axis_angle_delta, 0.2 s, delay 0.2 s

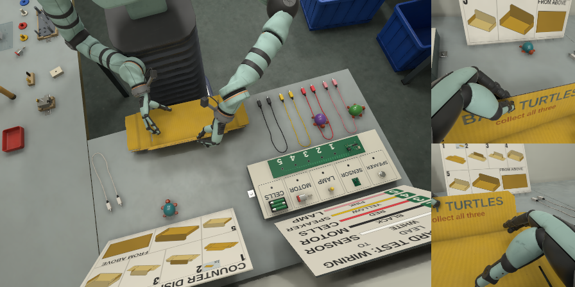R 390 -56 37, 48 57 -67, 80 -59 7, 81, tips 13 -11 103, 18 89 104, 3 90 105. L 515 55 78, -25 -71 -66, -93 0 35, 0, tips 13 -33 104, 18 -41 105, 4 -41 104. Base. Camera 816 71 853, -33 4 -94, 27 96 -6

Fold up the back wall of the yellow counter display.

right position: 0.2 0.1 -0.1; rotation: -0.01 0.53 0.85 0.3; thumb: 0.0 0.0 0.0; index: 0.0 0.0 0.0; middle: 0.0 0.0 0.0
left position: 0.3 0.1 -0.1; rotation: -0.02 0.12 0.99 1.3; thumb: 0.5 -3.6 -2.4; index: -0.4 2.8 -1.8; middle: 0.0 1.1 -0.8
base: 0.0 0.0 0.0
